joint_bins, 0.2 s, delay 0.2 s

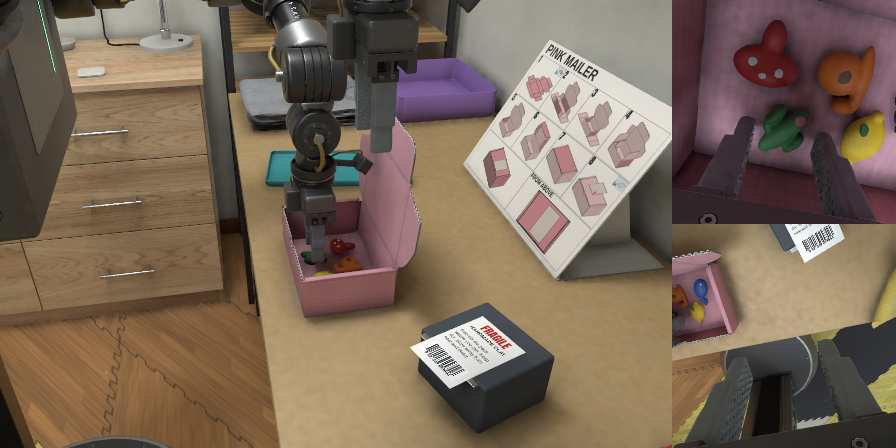R joints 135 26 -119 110 -70 35 -9, 481 -210 341, 0 0 -100, -2 -100 0, 50. L joints 91 5 -115 97 -65 -2 0, 470 52 30, 0 0 -100, -2 -100 0, 43. Torso joints 715. Base. Camera 306 -772 585, 20 83 -52, 97 -24 0

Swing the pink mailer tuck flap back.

129 127 128 127 127 129 127 116 140 141 134 151 132 125 102 99 126 128 128 128
